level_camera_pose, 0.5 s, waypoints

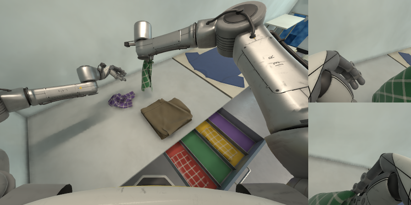R -38 399 662, 11 99 8, 2 -9 100, 0, tips 17 42 135, 26 54 136, 7 54 135, -12 51 131. L -199 491 605, 74 66 15, 23 -3 -97, 41, tips 14 -22 134, 25 -79 136, 7 -79 135, -11 -80 132. Base. Head 0 52. Camera 1550, 0 79 62, 100 0 0
R490600415511599508502491600000t500500500i500500500m500500500r500500500 L450623401574566515523497403041t500500500i500500500m500500500r500500500 B500500500 E500500

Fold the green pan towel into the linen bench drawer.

R489591414514599510500490599000t502520492i495487495m499495497r500501501 L447626406582555516524491403041m500501500
